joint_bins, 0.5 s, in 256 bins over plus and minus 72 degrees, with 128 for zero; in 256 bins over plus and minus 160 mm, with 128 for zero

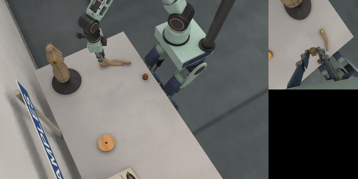R joints 56 35 63 108 -35 65 -129, 449 -68 257, -10 -1 -99, -49 -87 6, 32. Torso joints 350. Base. Camera 645 615 1344, -21 -36 -91, -88 48 1

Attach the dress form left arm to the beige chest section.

127 117 121 125 123 123 147 41 128 128 128 128
